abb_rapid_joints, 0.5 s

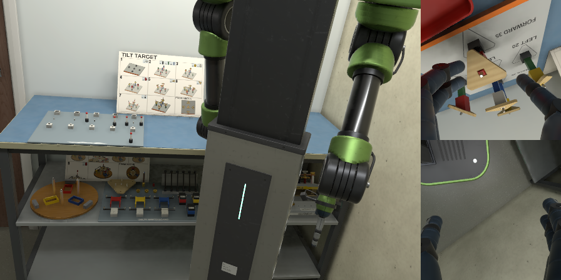R joints 0 -47 123 0 -104 0, 129 -221 758, 20 0 -98, 98 0 20, 126, tips 0 -75 146, 12 74 147, -12 74 147. L joints -23 2 109 -66 -101 -76, 538 206 949, 49 29 -82, -9 95 29, 67, tips 0 43 145, 12 -41 147, -12 -42 147. Torso joints 653. Base. Camera -975 -148 1509, 86 28 -42, 36 -93 12
T_ROB_R: MoveAbsJ [-0.2,-47.4,122.9,0.0,-103.6,0.0], vmax, fine, tool0;
T_ROB_R: g_MoveTo 126.1;
T_ROB_R: Set_thumb [0.0,-74.9,145.6];
T_ROB_R: Set_index [11.5,73.7,146.7];
T_ROB_R: Set_middle [-11.5,73.7,146.7];
T_ROB_L: MoveAbsJ [-22.7,2.2,109.4,-65.9,-101.0,-75.6], vmax, fine, tool0;
T_ROB_L: g_MoveTo 67.1;
T_ROB_L: Set_thumb [0.0,42.8,145.4];
T_ROB_L: Set_index [11.5,-41.4,146.7];
T_ROB_L: Set_middle [-11.5,-41.5,146.5];
Set_torso [652.8];
Set_base [0.0,0.0,0.0];

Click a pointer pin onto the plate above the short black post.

T_ROB_R: MoveAbsJ [0.0,-47.4,122.9,-0.1,-103.6,-0.2], vmax, fine, tool0;
T_ROB_R: Set_index [11.5,73.6,146.8];
T_ROB_R: Set_middle [-11.5,73.6,146.8];
T_ROB_L: MoveAbsJ [-10.4,-8.6,128.8,-56.0,-101.5,-92.6], vmax, fine, tool0;
T_ROB_L: g_MoveTo 26.9;
T_ROB_L: Set_thumb [0.0,20.8,145.5];
T_ROB_L: Set_index [11.5,-19.9,146.8];
T_ROB_L: Set_middle [-11.5,-20.0,146.6];
